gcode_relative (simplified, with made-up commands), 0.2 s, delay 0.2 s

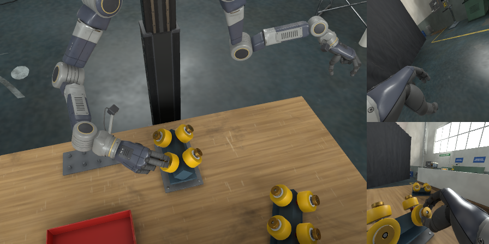R 523 -129 124, 0 71 -71, 77 45 45, 21, tips 14 29 124, 24 64 126, 6 66 125, -10 42 56, -22 42 51. L 266 698 80, 19 16 -97, -49 -84 -23, 62, tips 15 -8 124, 24 -85 125, 6 -85 125, -10 -40 67, -21 -39 59. Base. Camera 1009 -188 870, -63 16 -76, 26 97 0

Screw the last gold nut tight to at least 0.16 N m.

T1 G91 G1 X0.8 Y0.6 Z-0.6 A-1.1 B10.2 C-10.3 S6.5
T2 G91 G1 X0.0 Y0.0 Z0.0 A0.0 B0.0 C0.0 S62.0
